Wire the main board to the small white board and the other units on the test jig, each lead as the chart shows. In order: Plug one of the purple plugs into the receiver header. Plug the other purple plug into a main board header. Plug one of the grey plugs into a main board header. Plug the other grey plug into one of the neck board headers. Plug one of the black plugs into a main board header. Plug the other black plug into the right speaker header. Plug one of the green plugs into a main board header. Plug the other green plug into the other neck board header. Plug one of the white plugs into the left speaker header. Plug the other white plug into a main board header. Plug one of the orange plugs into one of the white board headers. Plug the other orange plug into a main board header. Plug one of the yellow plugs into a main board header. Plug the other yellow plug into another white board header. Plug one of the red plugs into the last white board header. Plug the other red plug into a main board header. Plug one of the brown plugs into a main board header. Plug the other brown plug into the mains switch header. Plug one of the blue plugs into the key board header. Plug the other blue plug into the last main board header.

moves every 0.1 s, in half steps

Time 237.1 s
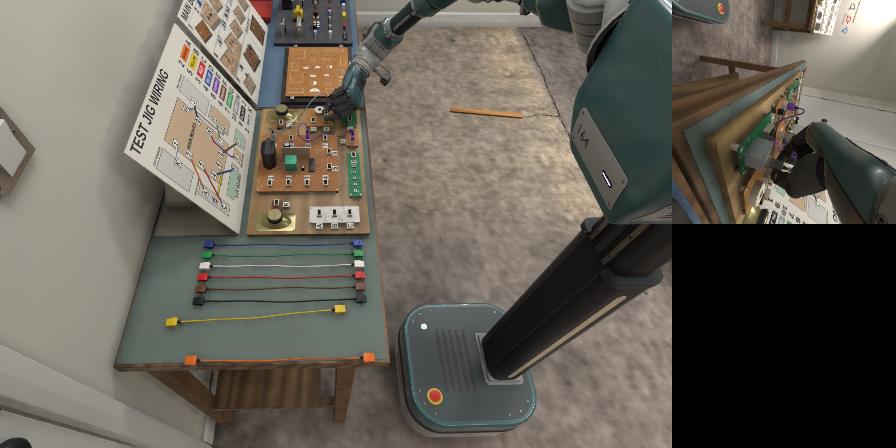C555 R497681467418554482521500402003t518534624i518560625m507545563r490543556l478542551e569590465

R502502496
R502502496
R502502496
R502504496
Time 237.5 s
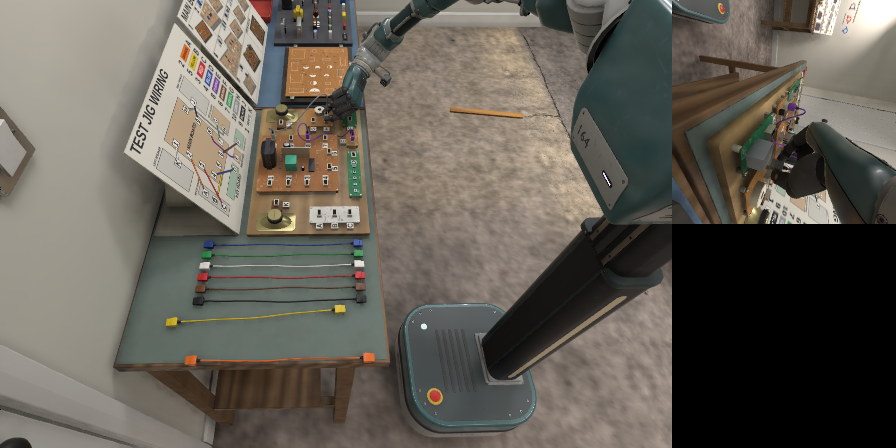C555 R498682467417554482521500402003t517535624i518560625m507545563r490543556l478542551e569591464

hold
R501498497
hold
hold
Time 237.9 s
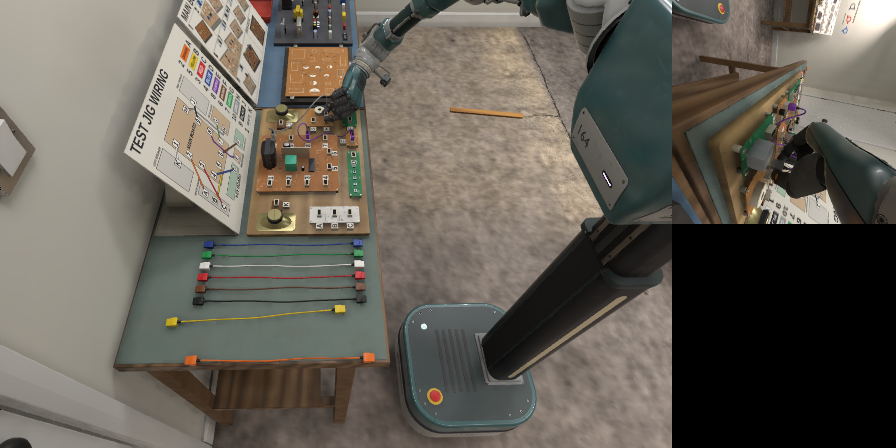C555 R497682467418554482521500402003t517535624i518560625m507545563r490543556l478542551e569591464

R503498498
hold
hold
hold
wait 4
